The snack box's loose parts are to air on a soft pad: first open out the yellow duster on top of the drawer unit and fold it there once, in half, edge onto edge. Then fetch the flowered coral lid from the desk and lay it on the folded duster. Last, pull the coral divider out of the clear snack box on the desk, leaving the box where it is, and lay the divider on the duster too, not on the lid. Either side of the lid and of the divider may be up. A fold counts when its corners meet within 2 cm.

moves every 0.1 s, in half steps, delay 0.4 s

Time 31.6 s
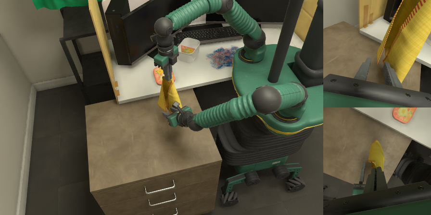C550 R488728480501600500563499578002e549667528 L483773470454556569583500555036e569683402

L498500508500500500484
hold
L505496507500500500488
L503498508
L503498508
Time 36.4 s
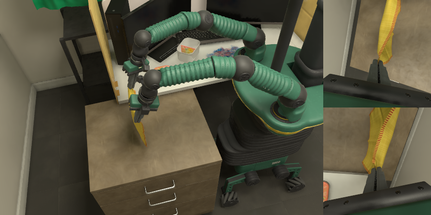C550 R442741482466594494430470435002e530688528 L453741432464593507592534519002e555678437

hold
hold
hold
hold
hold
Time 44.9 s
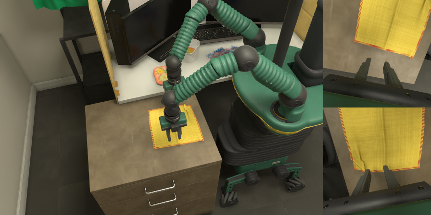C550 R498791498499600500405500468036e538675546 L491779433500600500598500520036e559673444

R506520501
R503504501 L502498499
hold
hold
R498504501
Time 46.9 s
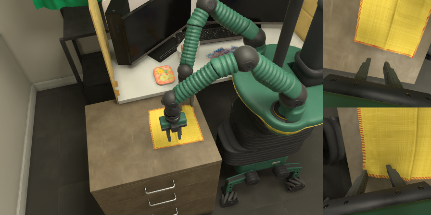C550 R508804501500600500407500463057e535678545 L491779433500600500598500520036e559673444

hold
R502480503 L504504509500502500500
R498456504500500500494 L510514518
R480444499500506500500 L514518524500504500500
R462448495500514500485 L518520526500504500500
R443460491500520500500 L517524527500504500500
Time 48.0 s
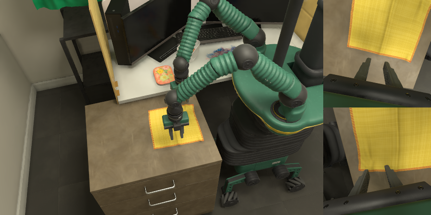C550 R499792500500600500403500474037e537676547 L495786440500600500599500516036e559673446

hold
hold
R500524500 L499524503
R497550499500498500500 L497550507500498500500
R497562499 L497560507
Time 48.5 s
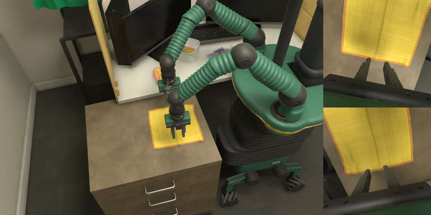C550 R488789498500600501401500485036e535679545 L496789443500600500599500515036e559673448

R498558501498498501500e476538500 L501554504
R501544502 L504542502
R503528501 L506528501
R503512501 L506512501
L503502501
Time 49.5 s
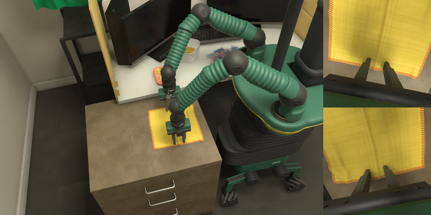C550 R487804498500600500401500484036e529688544 L496804445500600500599500516036e552682448

hold
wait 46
R502502499500500500493 L501500502500500500493
hold
L503498501
R500502500500500500497 L502498499500502500497
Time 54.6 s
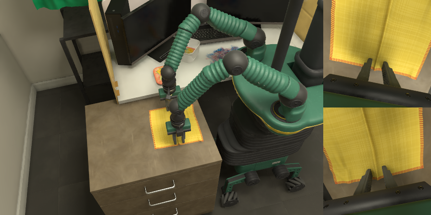C550 R487804498500600500401500484029e529688544 L496804445500600499599500517029e552681448

L502498499500502500490
hold
L502500499502500499509
hold
hold
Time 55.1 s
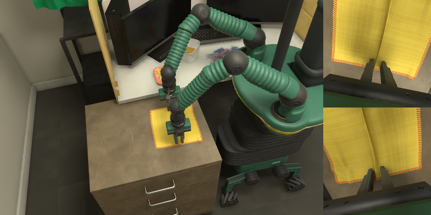C550 R487804498500600501401500484020e529688544 L496804445500600499599500516012e552681448

R500502500500500500505
R500502500500500500495 L501498502500500500493
L500498500
hold
R503502501
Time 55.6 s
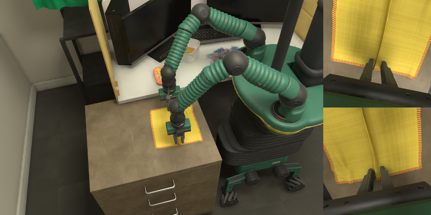C550 R487804498500600501401500484024e529688544 L496804445500600500599500516021e552681448

R503502501500500500494 L500500500500498500495
hold
L502498499500500500497
R503502501
L503500501500500500506
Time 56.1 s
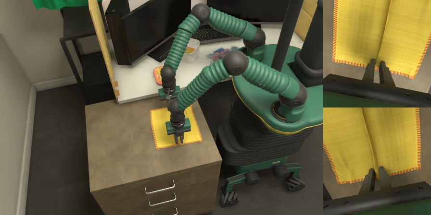C550 R487804498500600501401500484009e529688543 L496804445500600500599500516009e552682448

hold
hold
L500498500
hold
hold
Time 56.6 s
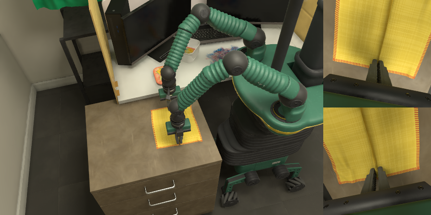C550 R487804498500600501401500484009e529688543 L496804445500600500599500517008e552681448

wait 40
L502498499500500500495
hold
hold
hold
R503500501
hold
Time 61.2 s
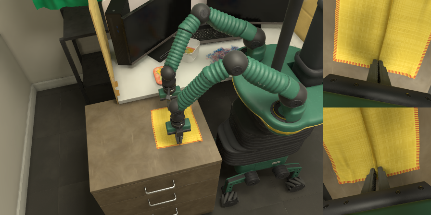C550 R487804498500600501401500484009e529688543 L496804445500600500599500516002e552681448

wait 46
R507476500 L507472503
R512450499 L511446502
R514430500500498500500 L517426503
R517422500 L520418501500498500500
R523422498 L526420502
R534426496500498500500 L536428502
R548434499 L550440502500498500500
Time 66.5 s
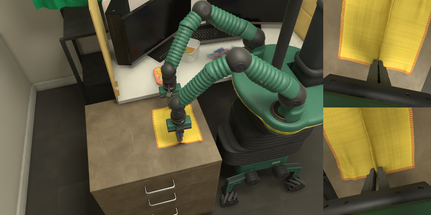C550 R489796498500600501401500483009e532682545 L498795445500600500599500517002e557675448

R559442501 L562450501
R566452500499498498500 L568456499
R566458500 L570460500501498497500
R563462500e546466507 L570462500
R559466501502498499500e543472506 L563468500
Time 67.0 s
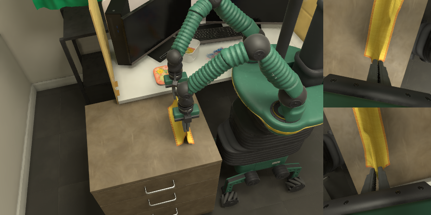C550 R499778498499600500402499482009e545669547 L509778445499600500598501518002e572662448

R538480503e526484502 L540480501
R516492501 L516492501
hold
hold
hold
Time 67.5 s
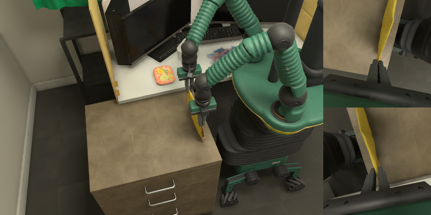C550 R514769498499600501402499480009e558659548 L525769445499600500598501519002e588654447

hold
hold
L503496501
hold
hold
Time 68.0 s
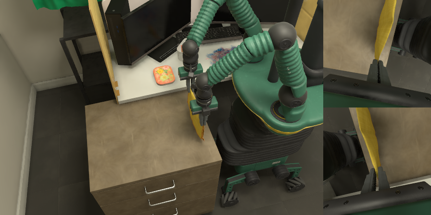C550 R514769498499600501402500480009e557660548 L525769446500600500598500519002e587654447

hold
hold
hold
hold
hold
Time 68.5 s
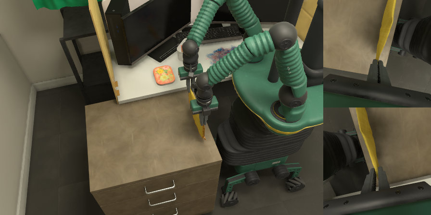C550 R514769498500600501402500480009e557660548 L525769446500600500598500519002e588654447

hold
hold
hold
hold
hold
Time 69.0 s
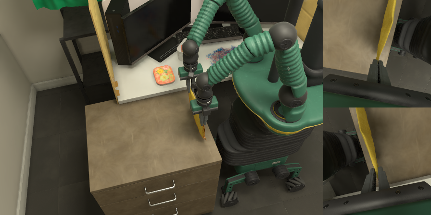C550 R514769498500600501402500480009e557660548 L525769446500600500598500519002e588654447

hold
hold
hold
hold
hold
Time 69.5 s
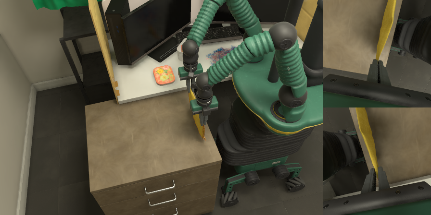C550 R514769498500600501402500480009e557660548 L525769446500600500598500519002e588654447

hold
hold
hold
hold
hold
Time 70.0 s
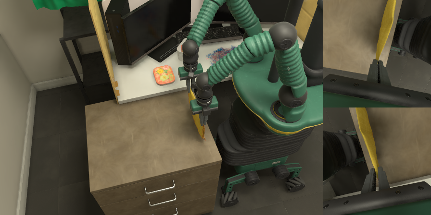C550 R514769498500600501402500480009e557660548 L525769446500600500598500519002e588654447

hold
R497500499499500498500 L497500499
R476514497500500493500 L477516494501500494500
R451532495503500486500 L452532490503500486500
R435544491504500481500 L435542487504498481500e397558503
R433544488506500477500 L432542486504500478500
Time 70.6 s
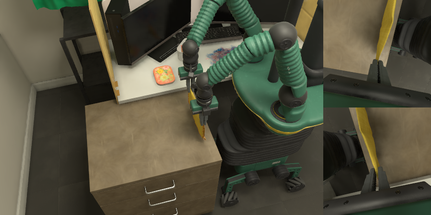C550 R514769498500600500402500480009e557660549 L525769446500600500598500519002e587654447

R436540486506500477500 L435540487504500478500
R439542486505500479500 L438540487504500481500
R442546487503500483500 L442548489505500482500
R445550487503500486500 L445556492504500485500
R443554488502500489500 L443558491504500488500
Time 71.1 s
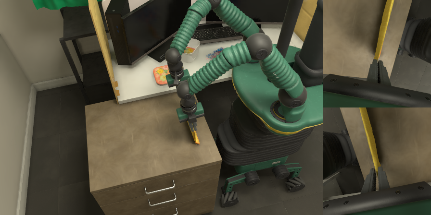C550 R499779496517599504403517481009e534680545 L510779443517599503597483519002e562670447

R442556489503500491500 L440554491502500492500
R446552489 L446550489
R456542489 L456544489500500500500
R477520494 L475524495
L493506500
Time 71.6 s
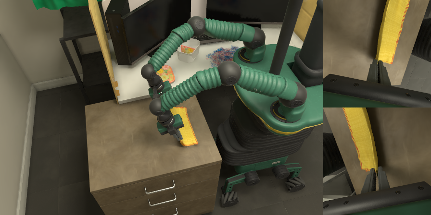C550 R483793493532594506407533481009e521709530 L494793440533594506593467518002e542700443

R501494502
hold
hold
hold
R504496499500500500504 L503496501500500500515
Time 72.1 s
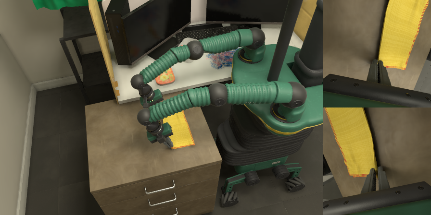C550 R475801491534594507408534482009e521722522 L486801438534594506592466518002e538715441

R504496499500500500511 L503494501500500500518
R504496499
R504492499 L504490499
R503474501497500507500 L504474499498500508500
R503454505496500515505 L503454498497500517504
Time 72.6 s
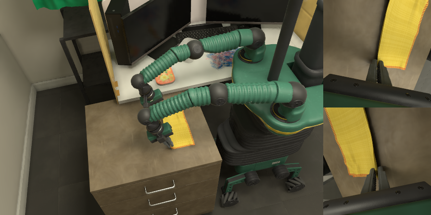C550 R475800491533594507408534482015e521722521 L486801438534594506592466518019e538715441

R514440513496500522500 L515440497496500522500
R524438517494500526506 L527438496495500525507
R535440522494500526500e538384573 L539442493494500526500
R543444524495500525505 L549446490495500525505
R543448524496500522500 L552448491496500522500
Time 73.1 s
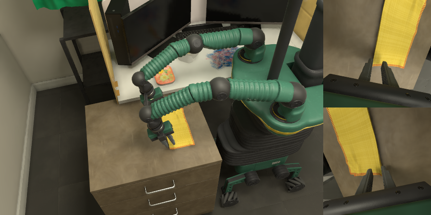C550 R475795491526596506406527481025e522706531 L486795438526596505595473519024e543698442

R542454522495500518500 L550454492496500519500
R527472515497500509500 L533472494498500511500
R512490506499500503500 L513488498
hold
hold
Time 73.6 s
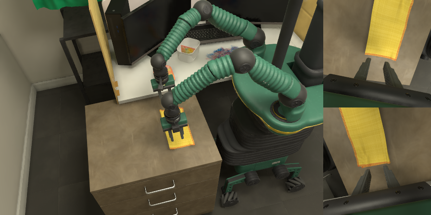C550 R484780497503600501402503481036e536677546 L497780436503600501598497519036e563669444

hold
hold
R504496499
R503496501
hold
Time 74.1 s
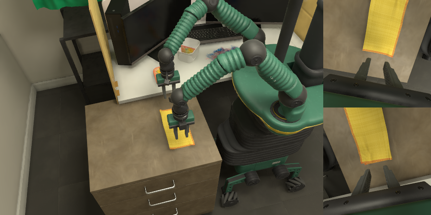C550 R486778499500600501402500481036e538675547 L499778435500600500598500519036e565667444

hold
hold
R498488533500498500525 L530482479
R494478565500498500540 L560466456
R493470585498498501540 L579456445
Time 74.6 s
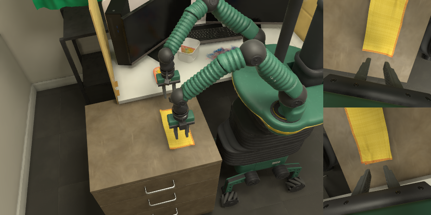C550 R487778499500600501402500481036e538675547 L500778435500600500598500519036e565667444

R489470593500498500540 L587454442
R486478602500498500540 L585454441
R486486610500498500528e518500553 L580454440
R489496610e515504553 L582454439499500498500
R490504604e510508546 L586454438
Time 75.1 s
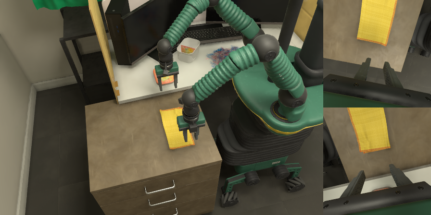C550 R484773515500600500402500479082e543671556 L515771425499600500598501519036e578659441

R492512591501498502500e506512537 L577458442
R494516575 L563466451
R496510544 L536480471
R500502514502500499500 L514492488
hold
